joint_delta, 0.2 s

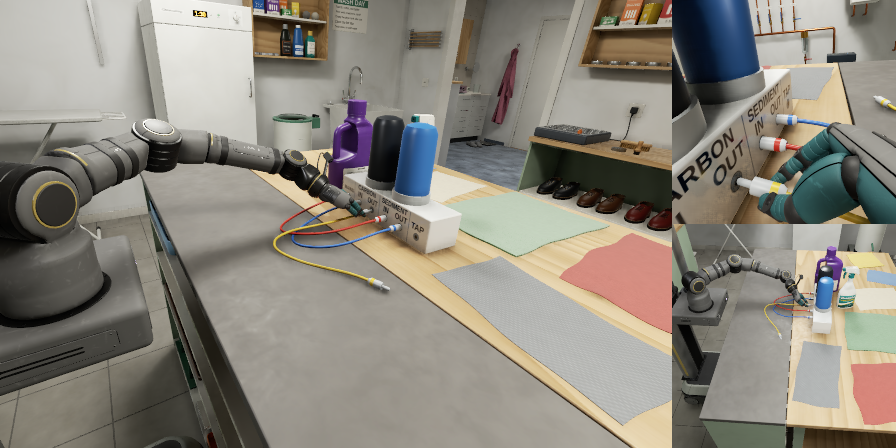R joints 132 -82 114 59 9 44 143, 698 48 891, 76 -9 -65, -12 -99 0, 3, tips 14 28 104, 14 50 106, 6 38 53. Torso joints 530. Base. Camera 168 -606 1248, 52 74 -42, 83 -55 5

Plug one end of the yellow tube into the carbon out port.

R511499501486500500494497t501511497i501488496m500500500 B500500500
